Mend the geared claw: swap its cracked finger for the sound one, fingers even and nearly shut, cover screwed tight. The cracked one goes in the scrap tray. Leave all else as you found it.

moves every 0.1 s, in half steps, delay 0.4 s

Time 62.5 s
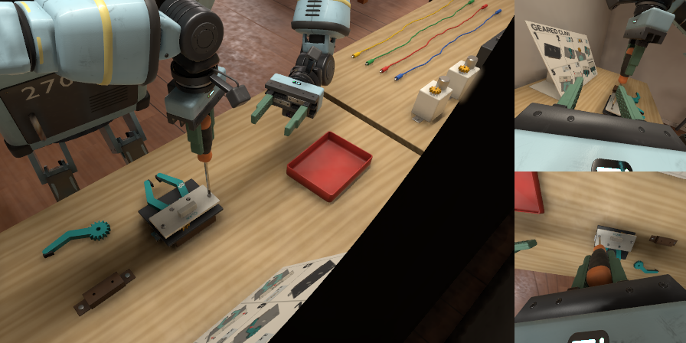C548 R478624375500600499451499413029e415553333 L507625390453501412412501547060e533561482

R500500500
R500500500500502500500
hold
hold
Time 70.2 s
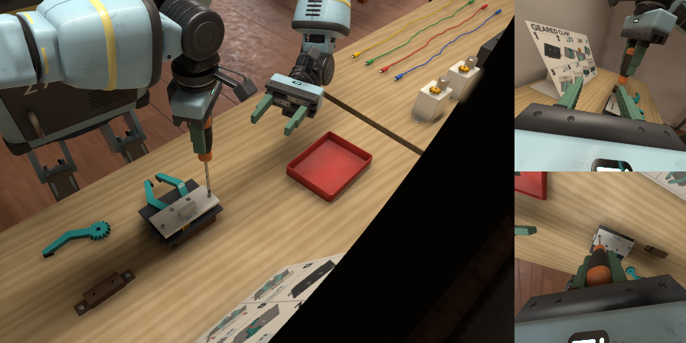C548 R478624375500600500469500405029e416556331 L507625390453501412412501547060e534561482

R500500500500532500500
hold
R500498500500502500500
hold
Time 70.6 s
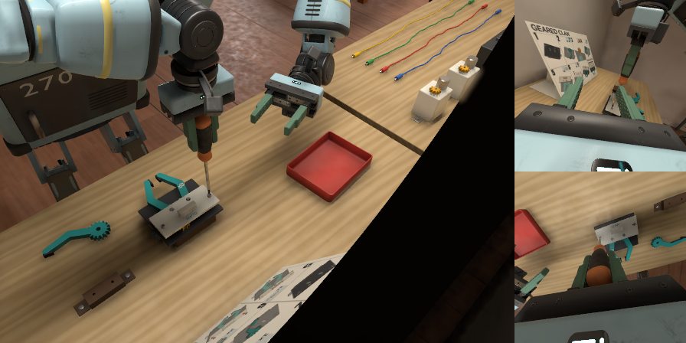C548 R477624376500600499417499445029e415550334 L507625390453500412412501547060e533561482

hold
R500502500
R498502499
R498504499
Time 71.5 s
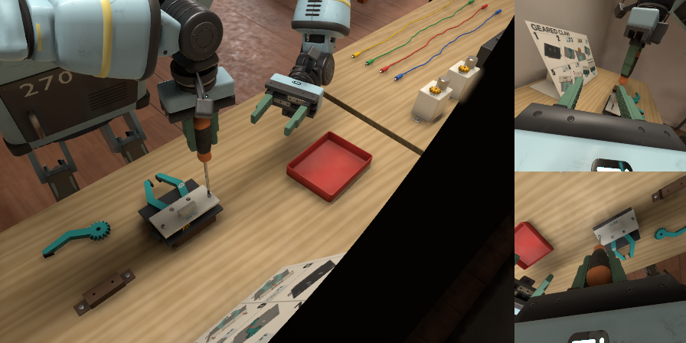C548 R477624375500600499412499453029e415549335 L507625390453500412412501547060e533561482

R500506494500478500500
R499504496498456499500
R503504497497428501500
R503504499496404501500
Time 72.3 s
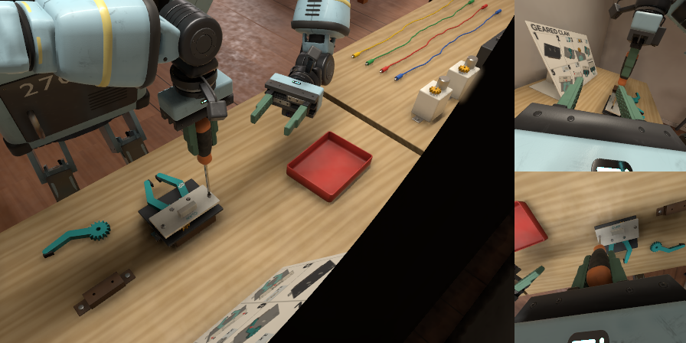C548 R477626375500600501430500428029e415553333 L507625390453500412412501547060e533561482

R503504497500392500500
R504504499500392500500
R502502501498394499500
R499502502499394497500
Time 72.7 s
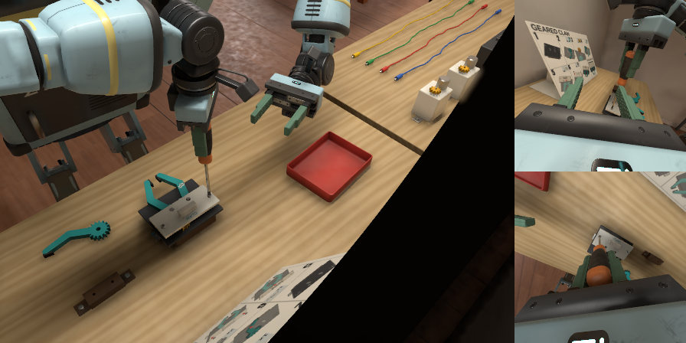C548 R478626375500600500491500400029e416558330 L507625390453501412412501547060e533561482

R500502500501394498500
R502502501500394500500e503514499
R502502501500394500500
R502502501500394500500
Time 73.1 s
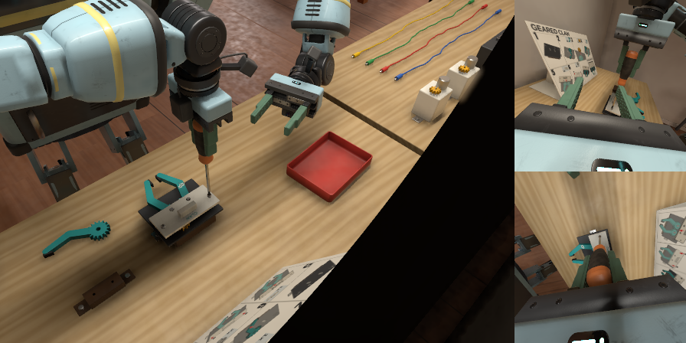C548 R478625376500600500572500430029e417562329 L507625390453501412412501547060e534561482

R501502503500396500500
R501502503500394500500
R499502502500394500500
R497504501500396500500
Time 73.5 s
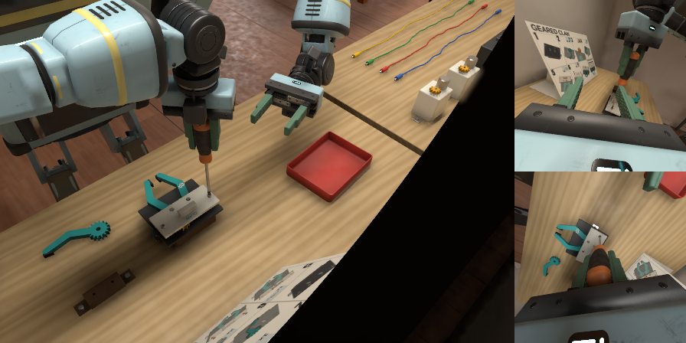C548 R478625376501600500600499502029e417566328 L507625390453500412412501547060e534561482

R496504501500394500500e499508497
R497504501499394502500
R498504499499394502500
R498504499499398502500
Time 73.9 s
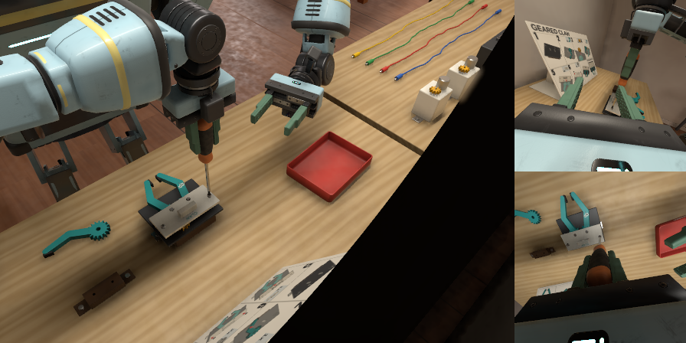C548 R478625376500600500569500572029e418569328 L507625390453501412412501547060e534561482

R499504497499416502500
R499504497499440502500
R499504497499468502500
hold
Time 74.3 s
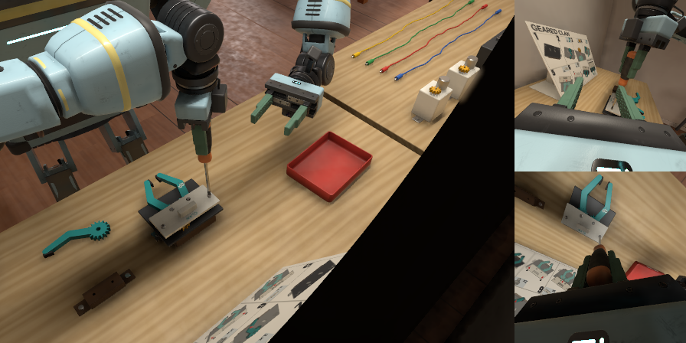C548 R477625376501600500508500600029e417571328 L507625390453500412412501547060e534561482

hold
R499498497
R499494497
R498488499497500501500
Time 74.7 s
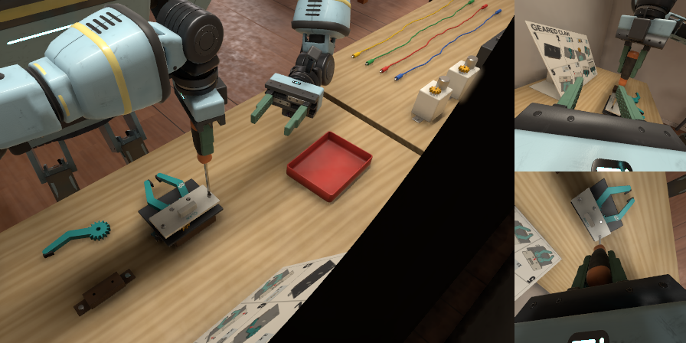C548 R477625376500600501455500589029e417573327 L507625390453500412412501547060e534561482

R497486501
hold
hold
hold
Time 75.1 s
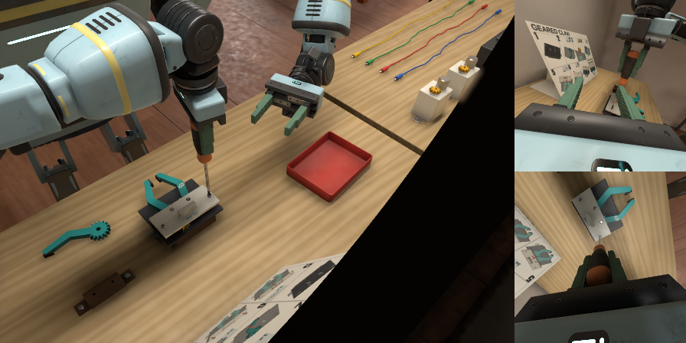C548 R477625376500600501453499588029e417573327 L507625390453500412412501547060e534561482

R502498501500522500500
R504498501500548500500
R504500501500574500500
R500500500501592498500
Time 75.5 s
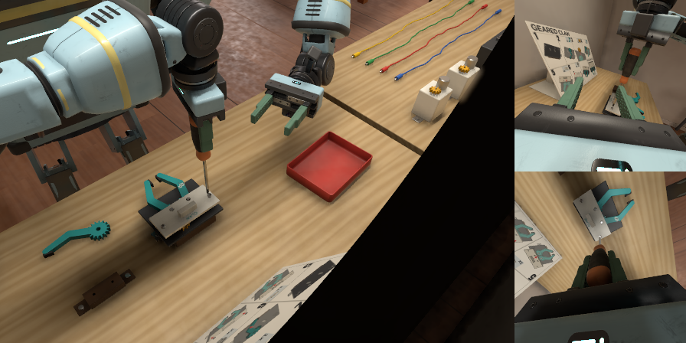C548 R477623376500600500453500588029e417571328 L507625390453500412412501547060e534561482

R499500497501602498500
R501500498500606500500
R503500497502606501500e499484502
R502500501500604500500
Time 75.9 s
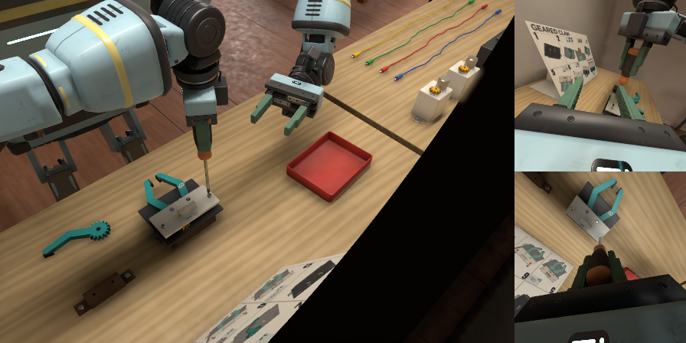C548 R478623376500600500492500600029e418571328 L507625390453500412412501547060e534561482

R501498498500606500500
R498498499501606498500
R497502497501606498500
R501500498500606500500
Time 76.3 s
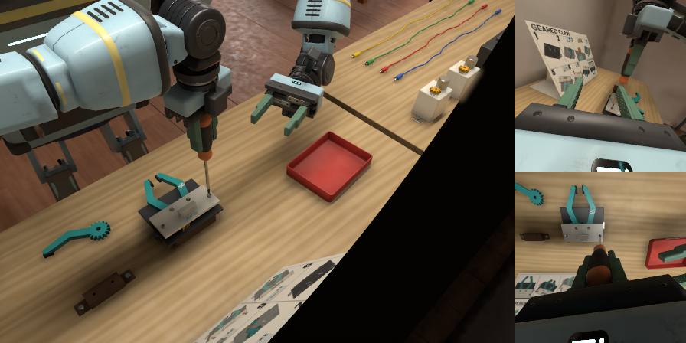C548 R478623376500600500557500582029e417569328 L507625390453501412412501547060e534561482

R501498498500606500500
R500500500500604500500
R501500498500604500500
R501498498500606500500
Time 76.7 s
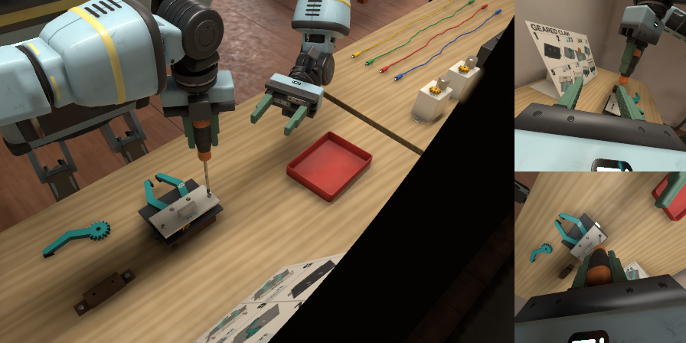C548 R478624376501600500600499508029e417566328 L507625390453501412412501547060e534561482

R500498500500606500500e496476505
R498500499500606500500
R498500499500606500500
R496502499500606500500
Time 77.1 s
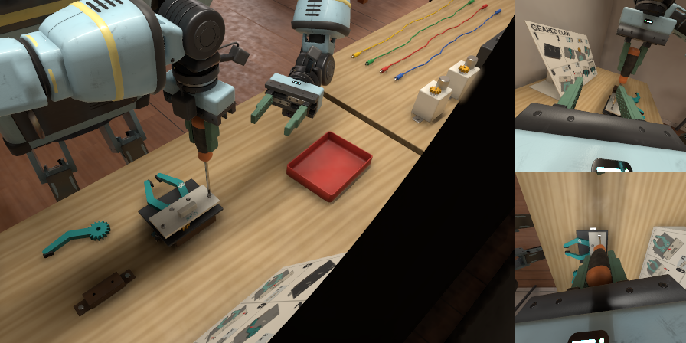C548 R478623375500600500577500436029e416563329 L507625390453500412412501547060e534561482

R497498501498606499500
R496498501500606500500e497472510
R499498502500604500500
R500500500500602500500
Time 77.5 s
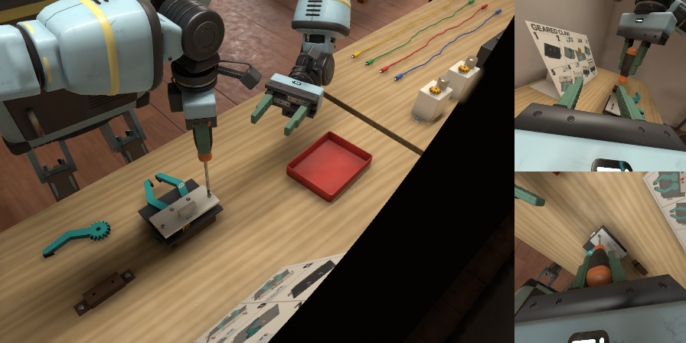C548 R478624375500600500518500402029e416559330 L507625390453500412412501547060e534561482

R500502500500584500500
R500500500500562500500
R500498500500532500500
R500500500500512500500
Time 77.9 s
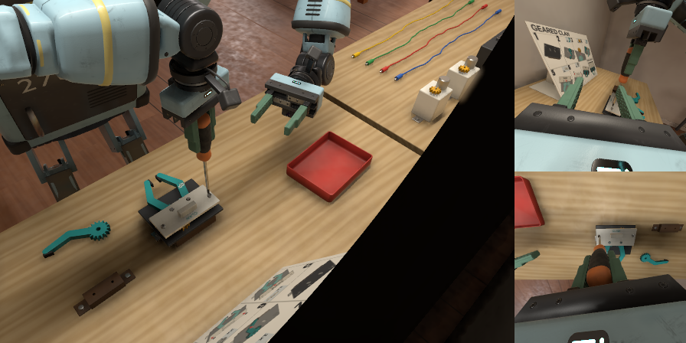C548 R477623375500600499443499418029e415553332 L507625390453500412412501547060e534561482

R500500500
hold
hold
R501500503
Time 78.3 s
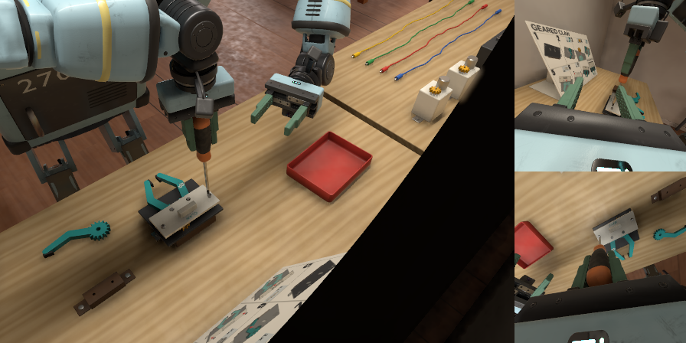C548 R477623375499600500412499452029e415551333 L507625390453500412412501547060e534561482

R503504505
R503506503
R502508501
R498506499
R498506499
R499506497
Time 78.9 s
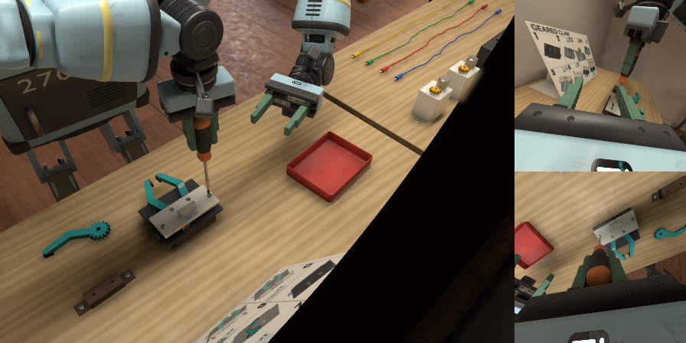C548 R477624375499600500412499453029e415551333 L507625390453500412412501547060e534561482

R498504499498496499500
R498504499498478499500
R499504496500454500500
R501506498499426502500
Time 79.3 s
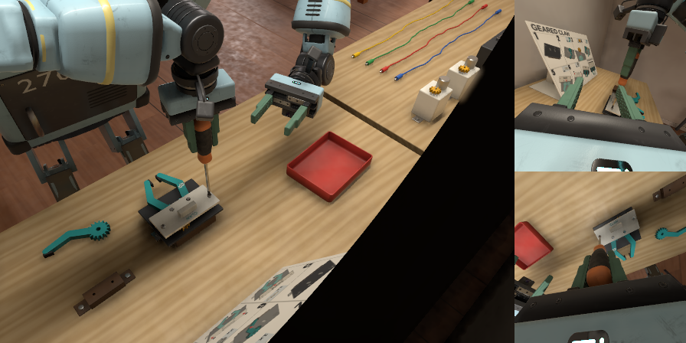C548 R477625376500600500412500453029e416552333 L507625390453500412412501547060e534561482

R502506501497406501500
R500506500498396499500
R500506500500394500500e501520492
R500506500500392500500
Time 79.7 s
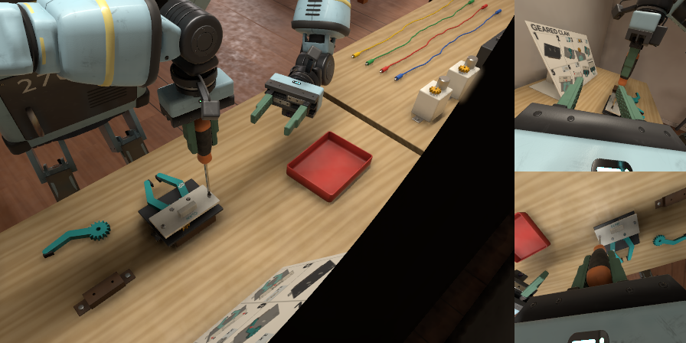C548 R477625375500600500421500439029e415553332 L507625390453500412412501547060e534561482

R501506498500392500500
R503506499500392500500
R504506499499394502500
R504506501499394502500
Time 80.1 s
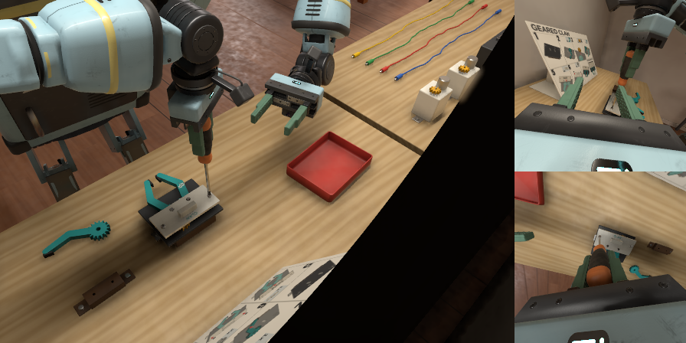C548 R477625376500600499481499402029e416557331 L507625390453501412412501547060e534561482

R502506501500392500500e501516496
R501506503500392500500
R503506499502392501500
R503506499502392501500
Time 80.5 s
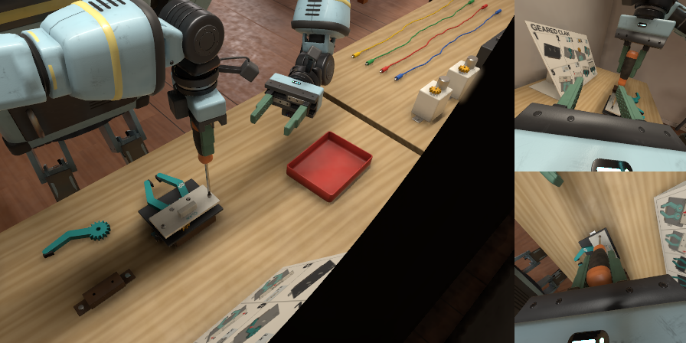C548 R478625376500600499556499417029e417562330 L507625390453501412412501547060e534561482

R499506502500392500500
R501506503500394500500
R499506502500392500500e501512498
R499504502500392500500
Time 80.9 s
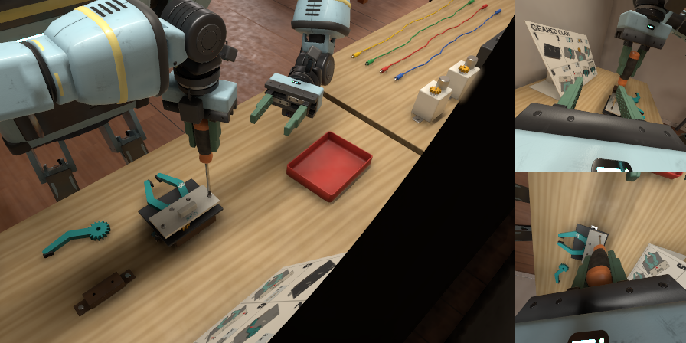C548 R478625376500600499598500481029e417565329 L507625390453500412412501547060e534561482

R499504502500392500500
R498504499502394501500
R498504499502394501500
R497504501500394500500
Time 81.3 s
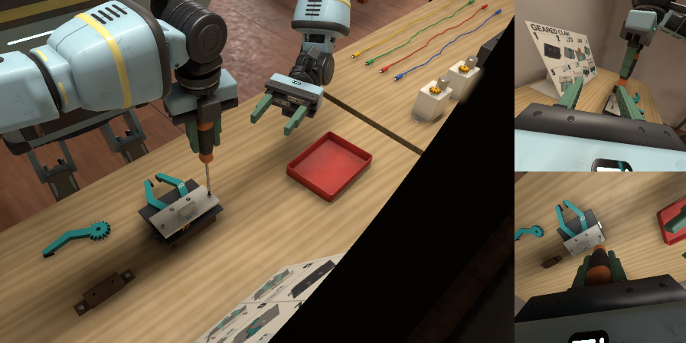C548 R478625376500600500588500548029e418568329 L507625390453500412412501547060e534561482

R496504499500396500500
R500504500499414502500
R500504500499438502500
R498504499500466500500
